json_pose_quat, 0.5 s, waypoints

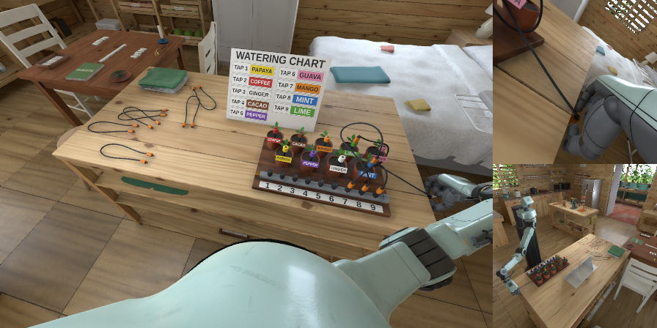R 600 -548 796, 0 5 -100, 100 1 0, 15, tips 22 32 128, 23 81 131, 8 53 90, -13 48 80. Base. Camera 102 18 1455, 59 15 -79, 25 -97 0
{"arm": {"position": [0.600, -0.548, 0.796], "rotation": [0.019, -0.704, -0.710, -0.016], "gripper": 0.015, "thumb": [0.022, 0.032, 0.128], "index": [0.023, 0.081, 0.131], "middle": [0.008, 0.053, 0.090], "ring": [-0.013, 0.048, 0.080]}, "base": [0.000, 0.000, 0.000]}

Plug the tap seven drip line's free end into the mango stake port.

{"arm": {"position": [0.600, -0.548, 0.787], "thumb": [0.022, 0.032, 0.129], "index": [0.023, 0.080, 0.130], "middle": [0.007, 0.053, 0.090]}}
